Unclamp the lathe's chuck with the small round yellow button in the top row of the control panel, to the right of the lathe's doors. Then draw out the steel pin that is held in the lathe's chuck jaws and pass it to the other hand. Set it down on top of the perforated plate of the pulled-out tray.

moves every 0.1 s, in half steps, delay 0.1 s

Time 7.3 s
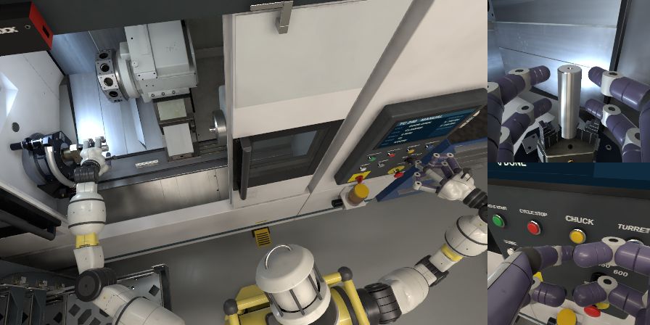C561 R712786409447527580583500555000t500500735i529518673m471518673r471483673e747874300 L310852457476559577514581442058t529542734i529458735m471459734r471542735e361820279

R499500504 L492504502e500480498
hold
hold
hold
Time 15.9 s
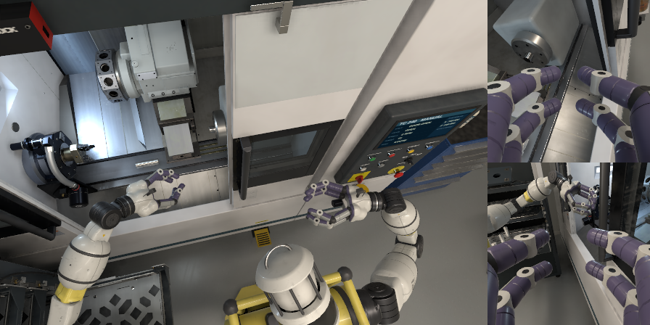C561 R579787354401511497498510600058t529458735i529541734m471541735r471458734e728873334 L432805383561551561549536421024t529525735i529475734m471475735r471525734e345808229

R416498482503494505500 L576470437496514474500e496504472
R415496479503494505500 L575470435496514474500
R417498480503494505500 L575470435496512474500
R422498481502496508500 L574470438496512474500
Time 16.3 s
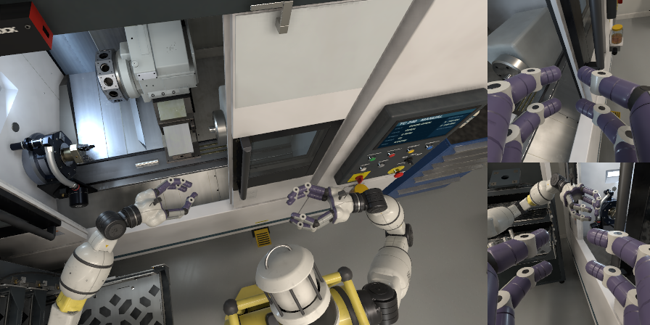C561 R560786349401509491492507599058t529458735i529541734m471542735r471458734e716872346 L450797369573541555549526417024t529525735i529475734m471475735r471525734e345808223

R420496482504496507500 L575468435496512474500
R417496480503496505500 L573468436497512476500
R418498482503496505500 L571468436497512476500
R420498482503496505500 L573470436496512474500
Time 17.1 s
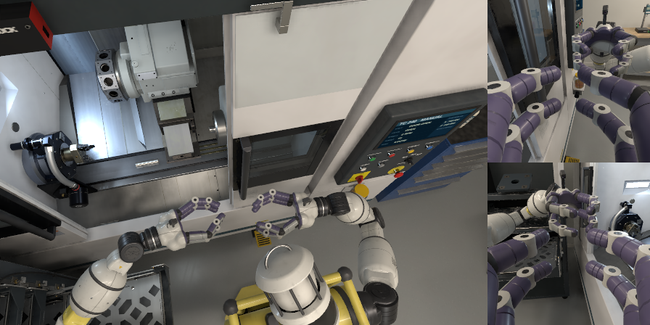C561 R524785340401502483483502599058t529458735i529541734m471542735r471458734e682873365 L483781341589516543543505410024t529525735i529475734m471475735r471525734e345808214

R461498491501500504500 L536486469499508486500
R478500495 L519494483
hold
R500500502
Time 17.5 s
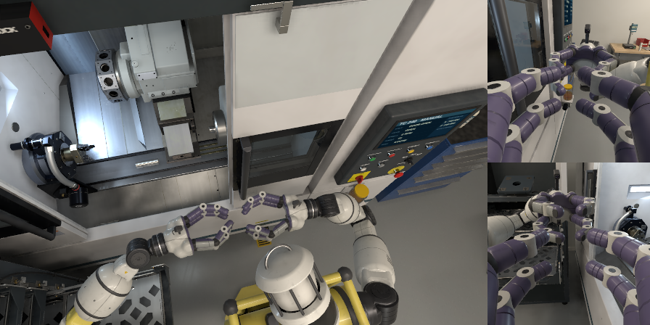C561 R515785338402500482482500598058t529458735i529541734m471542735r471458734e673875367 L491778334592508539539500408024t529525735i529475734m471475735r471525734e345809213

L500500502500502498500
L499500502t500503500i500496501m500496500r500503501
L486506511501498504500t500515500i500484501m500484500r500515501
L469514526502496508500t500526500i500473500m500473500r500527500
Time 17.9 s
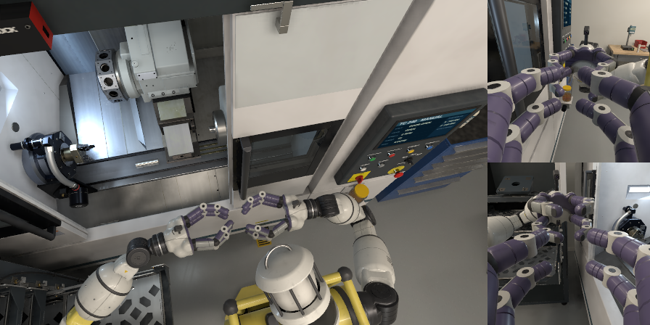C561 R515785338401500483483500599058t529458735i529541734m471542735r471458734e673875367 L491777334592507538538500408024t529525735i529475734m471475735r471525734e345809214

L450522542503494514500t500534500i500466500m500465500r500535500
L436530554503494520500t500536499i500463499m500463499r500538499
L430532559501492522500t500536499i500462499m500462499r500538499
L428532562501490522500t500531499i500462499m500462499r500538499
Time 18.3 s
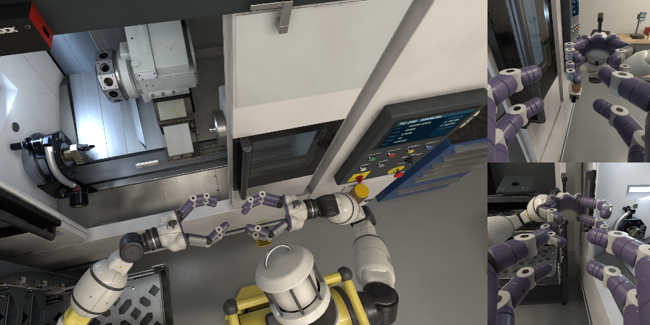C561 R515785338401500483483500599058t529458735i529541734m471542735r471458734e673875367 L481782342590515542541506409099t529564735i529439735m471438735r471562735e345809214

L430532559503490524500t500535500i500465500m500466500r500538500
Re500502500 L430532559503490524500t500523501i500473500m500473500r500527500e499490515
L430532559503488524500t500513501m500485500
L428530560503488524500t500506500
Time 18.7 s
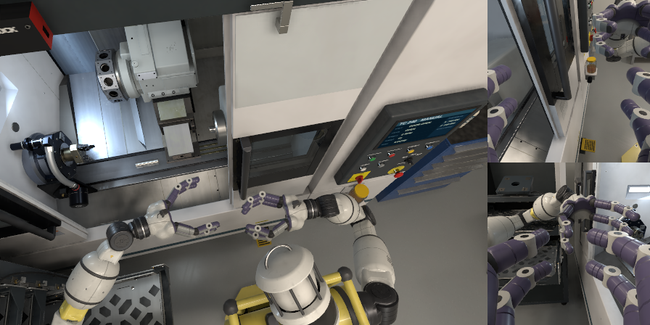C561 R515785338401500483483500599058t529458735i529541734m471542735r471458734e673875367 L465790356584528547544515412189t529608735i529393735m471393735r471610735e345809218

L426532562502488524500t500505499
L428532562501488522500t500503499
L430532559503488522500t500499500
L429532557503488524500
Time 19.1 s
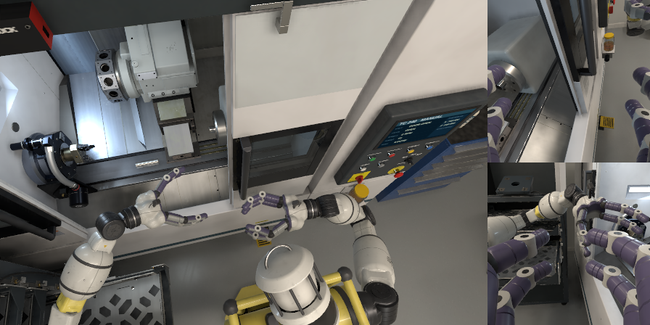C561 R515785338401500483483500599058t529458735i529541734m471542735r471458734e673875367 L448798370575540553547525415201t529614735i529387735m471387735r471613735e345809223

L428532560503488524500t500499500e502492524
L428532562503486524500e499490523
L428532560503488524500e502492526
L428534560502488524500
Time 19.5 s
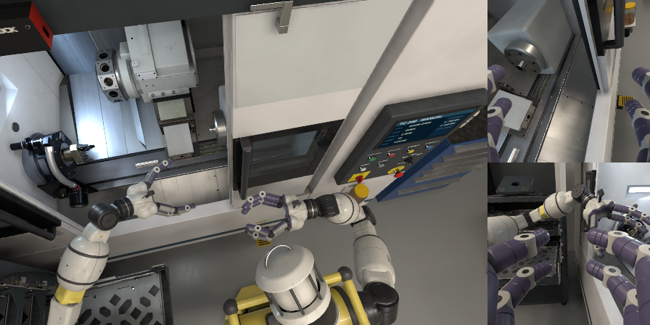C561 R515785338401500483483500599058t529458735i529541734m471542735r471458734e673875367 L432805383564549559547535419200t529613735i529387735m471387735r471613735e345808229

L430532559503488524500
L431534557503486524500
L429534557503486524500
L427532558505488521500
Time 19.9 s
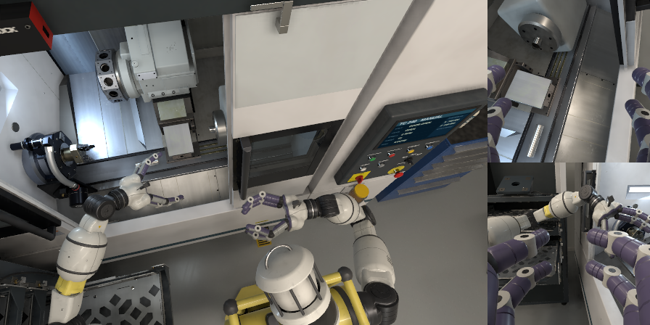C561 R515785338401500483483500599058t529458735i529541734m471542735r471458734e673875367 L415814396552558563545545423200t529613735i529387735m471387735r471613735e346809236

L434528554505488521500
L443526546503490520500e503494520
L457520537502490516500e504492516
L464514531503492512500e501494512
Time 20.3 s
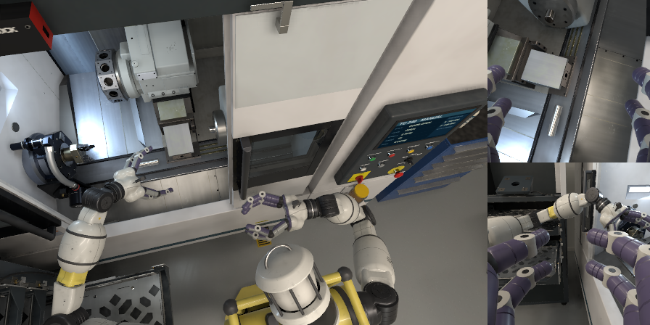C561 R515785338401500483483500599058t529458735i529541734m471542735r471458734e673875367 L400820408539563567542553426200t529613735i529387735m471387735r471613735e347809242

L479508517502494508500e503498503
hold
hold
hold
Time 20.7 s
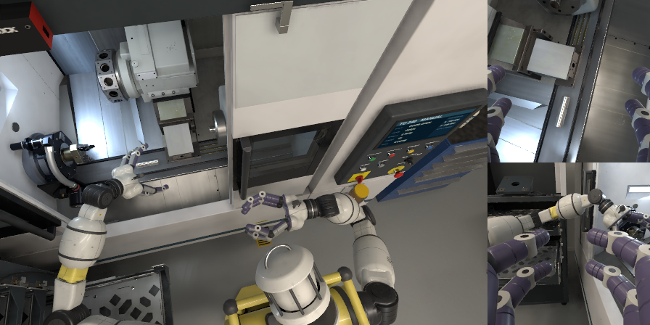C561 R515785338401500483483500599058t529458735i529541734m471542735r471458734e673875367 L394823412534564569542555428200t529613735i529387735m471387735r471613735e347808244

L507504511494496501500
L511506522485494499500
L520508534478490501500
L524510540472488502500
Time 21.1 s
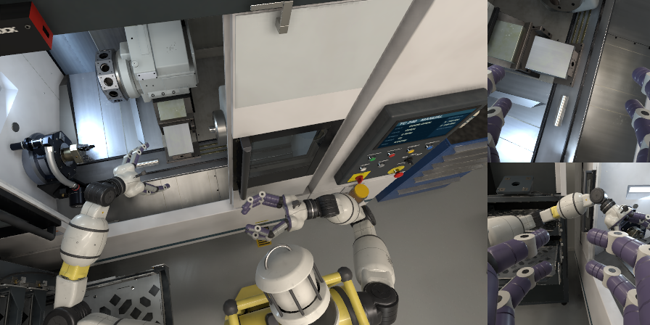C561 R515785338401500483483500599058t529458735i529541734m471542735r471458734e673875367 L396823414532567567544552427200t529613735i529387735m471387735r471613735e348807248

L526512543469486501500
L524512544470486503500
L525512546468486503500
L527512545468486503500
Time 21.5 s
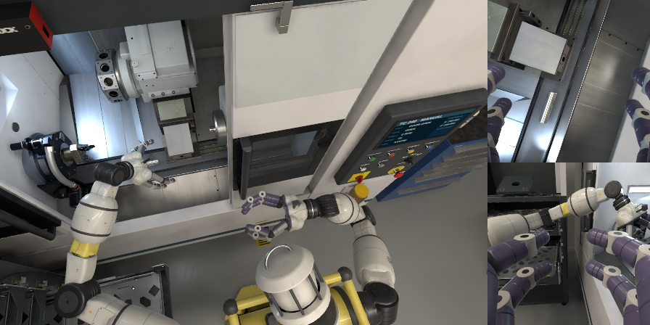C561 R515785338401500483483500599058t529458735i529541734m471542735r471458734e673875367 L400827422527580553551535421200t529613735i529387735m471387735r471613735e356801269

L527512545470486503500
L524512544472486504500
L522512540475486506500
L521510536477488505500
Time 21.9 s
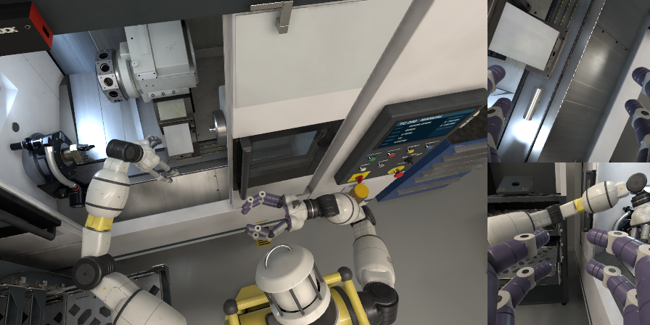C561 R515785338401500483483500599058t529458735i529541734m471542735r471458734e673875367 L405830431524591535558516420200t529613735i529387735m471387735r471613735e369794291

L516508527482492504500
L511506520489494505500
L504502509495496505500
L503500503
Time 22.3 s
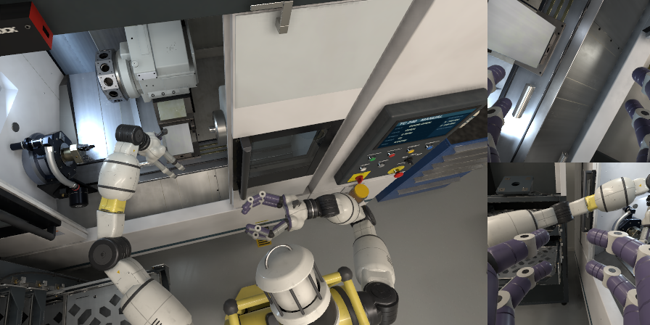C561 R515785338401500483483500599058t529458735i529541734m471542735r471458734e673875367 L409832436521595523563505423200t529613735i529387735m471387735r471613735e382790305

hold
L500500500
hold
Lt500501500
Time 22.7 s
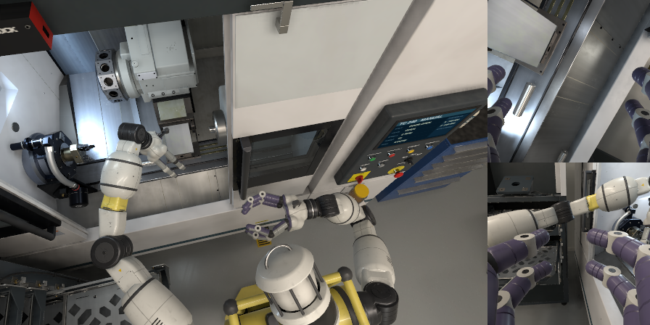C561 R515785338401500483483500599058t529458735i529541734m471542735r471458734e673875367 L409832437519595523564506423200t529613735i529387735m471387735r471613735e383789306

Lt500502500i500498500m500498500r500501500
Lt500503500i500497500m500497500r500503500
Lt500503500i500497500m500497500r500503500
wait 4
Lt500500498i500500498m500500498r500501498
Li500506501m500510503r500489503
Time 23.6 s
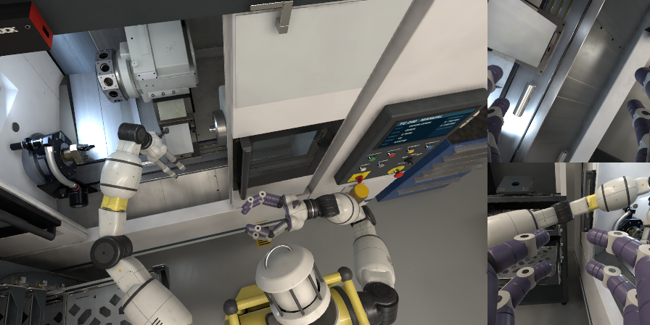C561 R515785338401500483483500599058t529458735i529541734m471542735r471458734e673875367 L409832437519595523564506423201t530617735i529383735m471383735r471617735e383789306

Lt500499499i500507502m500518506r500482506
Lt500496500i500510502m500518505r500482505
Lm500518504r500482504
Lt500496501i500506501m500518504r500482504
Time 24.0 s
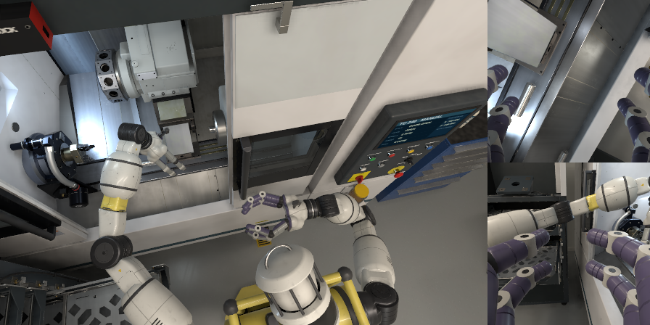C561 R515785338401500483483500599058t529458735i529541734m471542735r471458734e673875367 L409832437519595523564506423195t529614733i529393736m471401739r471599739e383789306

Lt500494501i500506500m500518503r500482503
Lt500492501i500506500m500519502r500481502
Li500506500m500519501r500481501
Lt500497500i500506500m500519501r500481501
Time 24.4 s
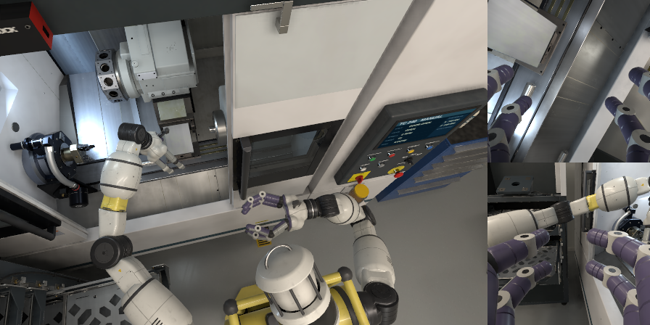C561 R515785338401500483483500599058t529458735i529541734m471542735r471458734e673875367 L409832437519595523564506423179t529606734i529401736m471424743r471576743e383789306

Lt500499500i500506500m500518500r500482500
Li500506500m500518499r500482499
L500500500498494499500t500502500i500506500m500518499r500482499
L500500500494474493500t500503500i500506500m500518498r500482498
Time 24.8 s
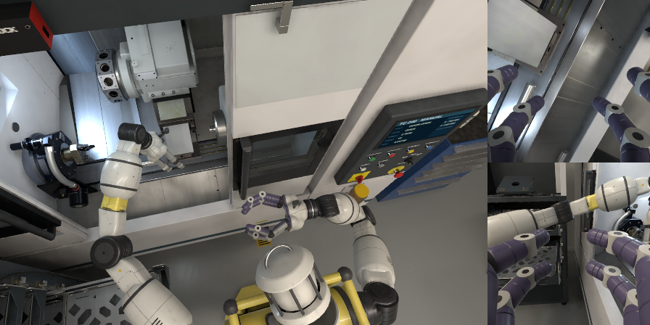C561 R515785338401500483483500599058t529458735i529541734m471542735r471458734e673875367 L409832437519595523564505423171t529604734i529408736m471447743r471553743e383789306

L500500500489450488500t500504500i500506499m500518497r500482497
L500500498486428483500t500504500i500505499m500518497r500482497
L500500500483418481500i500505499m500518496r500482496
L500500500483416479500i500505499m500517495r500483495e500488498
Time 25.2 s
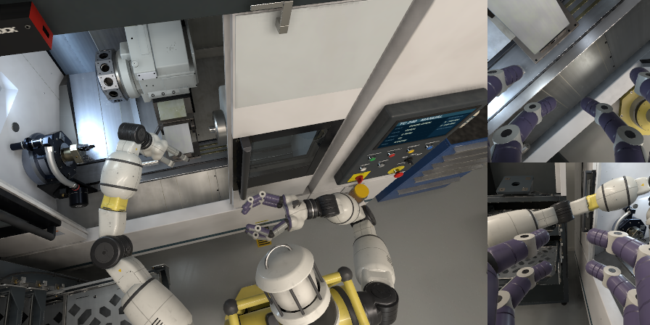C561 R515785338401500483483500599058t529458735i529541734m471542735r471458734e673875367 L409832437519595523591492459168t529609734i529415735m471469740r471531740e383789306

L500500500483412479500m500517494r500483494
L500500500483414479500m500517494r500483494
L500498500483416479500m500516493r500484493
L500500500483416479500m500516493r500484493
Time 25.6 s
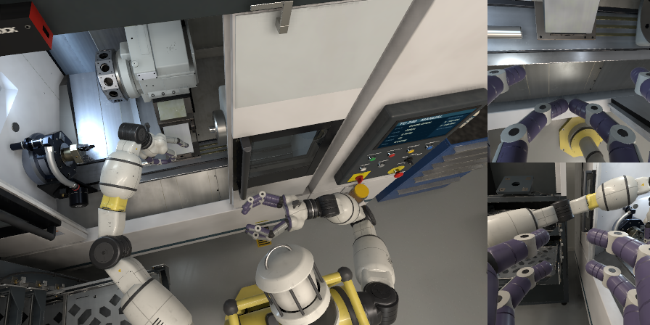C561 R515785338401500483483500599058t529458735i529541734m471542735r471458734e673875367 L409832437519596523593475527165t529610734i529419735m471489733r471511733e383787305

L500500500483414479500m500516493r500484493
L500500500483416479500m500516492r500484492
L500500500483416479500
L500500500483416479500
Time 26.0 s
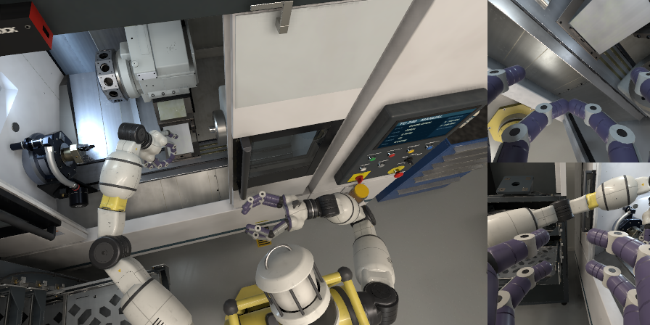C561 R515785338401500483483500599058t529458735i529541734m471542735r471458734e673875367 L409832437519595523549471582165t529610734i529419735m471490732r471510732e383786305

L500500498483418479500
L500500500483416479500
L500500500483418479500
L500500500483428481500
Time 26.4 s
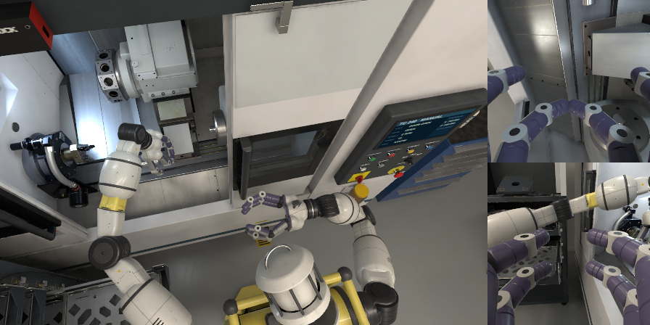C561 R515785338401500483483500599058t529458735i529541734m471542735r471458734e673875367 L409832437519595523482480596165t529610734i529419735m471490732r471510732e382786305

L490508492487438487500
L464526478488456494500e478500474
L438542463492470500500
L424550456492472500500
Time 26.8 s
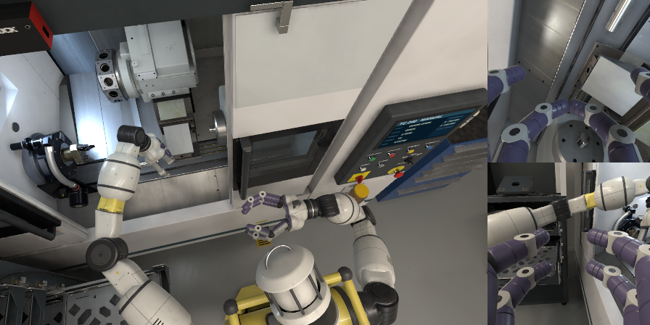C561 R515785338401500483483500599058t529458735i529541734m471542735r471458734e673875367 L404836433516596522442492581165t529610734i529419735m471490732r471510732e381785303

L424554456490472500500
L426554455490472500500
L428554457490472500500
L426556455488470501500
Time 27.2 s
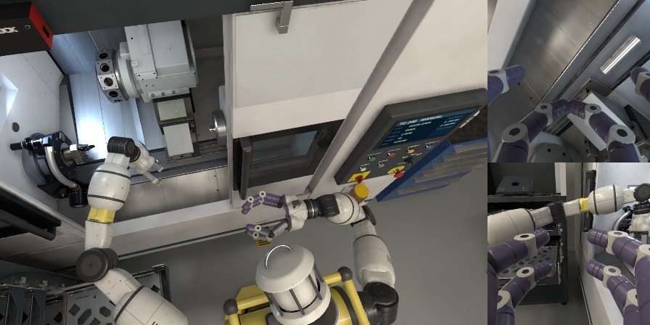C561 R515785338401500483483500599058t529458735i529541734m471542735r471458734e673875367 L387848423511598519424496565165t529610734i529419735m471490732r471510732e372789293

L427556459488470501500
L429558459490470502500
L427560459490472502500
L427558459490472502500
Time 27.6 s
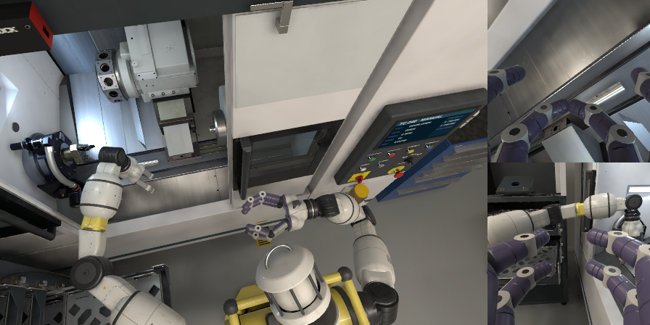C561 R515785338401500483483500599058t529458735i529541734m471542735r471458734e673875367 L371861414507599514411500546165t529610734i529419735m471490732r471510732e366794287

L429560461490470502500
L429562461490470502500
L427564461490472502500
L430564463490472502500e493512489
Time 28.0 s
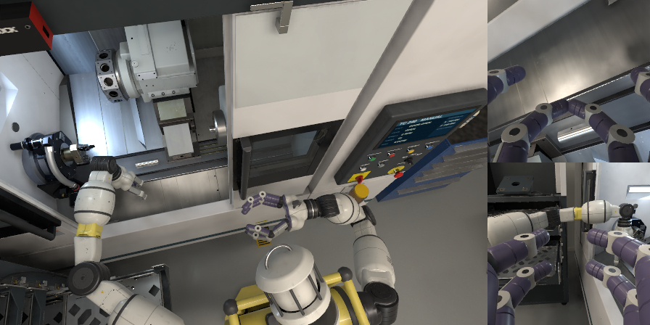C561 R515785338401500483483500599058t529458735i529541734m471542735r471458734e673875367 L354874405504600507403502524165t529610734i529419735m471490732r471510732e363799282

L432564464490472502500e496512493
L432564464491472504500e496522499
L430566465491472504500
L433568466491472504500
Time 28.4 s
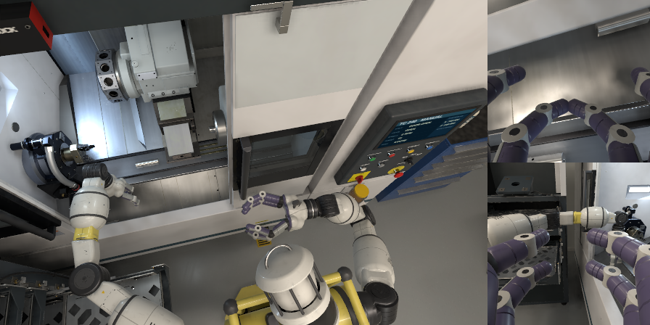C561 R515784338401500483483500599058t529458735i529541734m471542735r471458734e673875368 L339888397503600500400503502165t529610734i529419735m471490732r471510732e362803281

L436568470493474504500
L443560474493478504500
L451550476495482503500
L468538485497488505500
